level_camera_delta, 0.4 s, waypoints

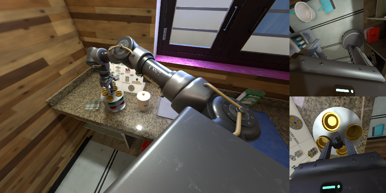R -263 509 547, 0 100 1, -21 1 -98, 43. L -531 359 -183, 0 100 0, 73 0 68, 110. Base. Head -43 47. Camera 701, 0 73 68, 100 0 0

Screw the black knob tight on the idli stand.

R500498499500396500500 L500500500 B500500500 E501500
